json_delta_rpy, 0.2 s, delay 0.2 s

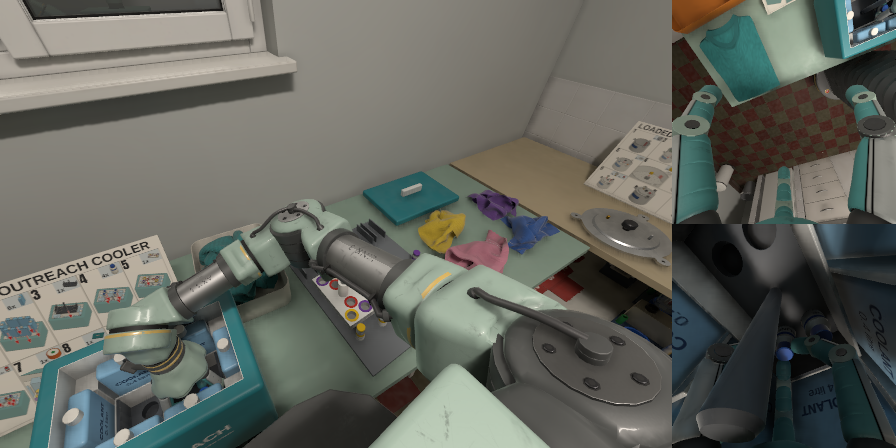R 419 29 99, -8 -6 -100, 33 -94 3, 23, tips 0 -21 146, 16 9 145, -18 10 146. L 412 466 541, 0 0 -100, 0 -100 0, 142, tips 0 82 147, 71 -41 147, -71 -41 147. Base. Head -38 41. Camera 92 -49 730, 59 -47 -66, -62 -79 0

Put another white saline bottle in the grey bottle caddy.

{"right": {"position": {"x": 0.2, "y": 0.1, "z": 4.7}, "grip": 0.20, "index": {"index_x": 1.5, "index_y": 1.0, "index_z": 0.2}}}
